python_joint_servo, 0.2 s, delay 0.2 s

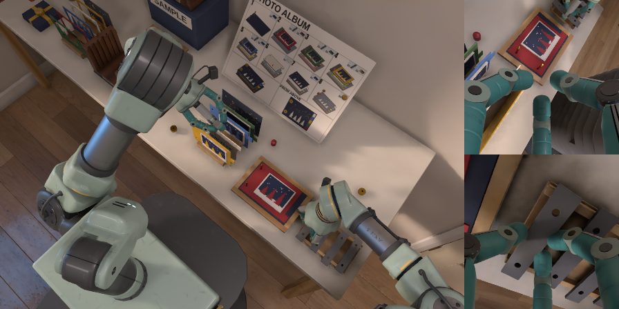R joints 99 44 -111 120 -118 88 -41, 425 -199 827, 0 0 -100, 0 -100 0, 19, tips 0 -23 147, 10 9 145, -13 9 144. L joints 145 -16 143 127 44 104 139, 408 138 1035, 17 -72 -67, -38 -67 63, 19, tips 0 18 147, 15 -9 147, -15 -9 147. Torso joints 280. Base. Camera 84 -161 1802, 33 26 -91, 65 -76 2
right.servo_j([1.734, 0.763, -1.932, 2.091, -2.051, 1.540, -0.710])
right.gripper.move(0.019)
right.move_thumb(0.000, -0.023, 0.147)
right.move_index(0.010, 0.009, 0.145)
right.move_middle(-0.013, 0.009, 0.144)
left.servo_j([2.536, -0.284, 2.494, 2.222, 0.774, 1.807, 2.434])
left.gripper.move(0.019)
left.move_thumb(0.000, 0.018, 0.147)
left.move_index(0.015, -0.009, 0.147)
left.move_middle(-0.015, -0.009, 0.147)
torso.move(0.280)
base.move(0.000, 0.000, 0.000)

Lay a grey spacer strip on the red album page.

right.servo_j([1.798, 0.735, -1.894, 2.093, -1.989, 1.597, -0.720])
right.gripper.move(0.004)
right.move_thumb(0.000, -0.011, 0.142)
right.move_index(0.007, -0.003, 0.141)
right.move_middle(-0.011, 0.003, 0.142)
left.gripper.move(0.020)
left.move_index(0.016, -0.009, 0.147)
left.move_middle(-0.016, -0.009, 0.147)
